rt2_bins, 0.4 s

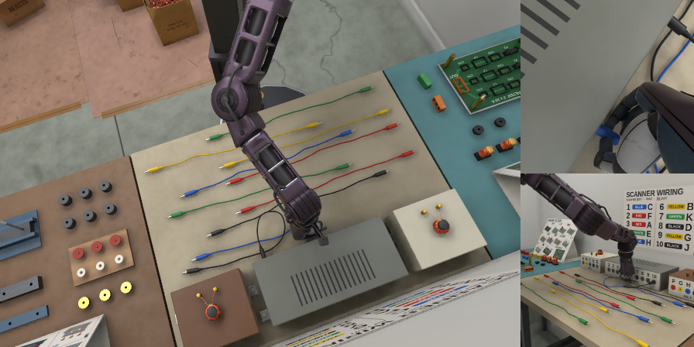R 157 -593 28, 66 13 -74, -69 -27 -67, 1, tips 12 29 90, 16 47 91, 5 38 53, -8 36 47, -19 35 43. Base. Camera 64 -792 965, -7 35 -93, 100 6 -5

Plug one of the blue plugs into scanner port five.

0 130 128 129 128 128 128 255 128 131 126 128 126 127 128 128 128 128 128 128 128 128 128 128 128 128
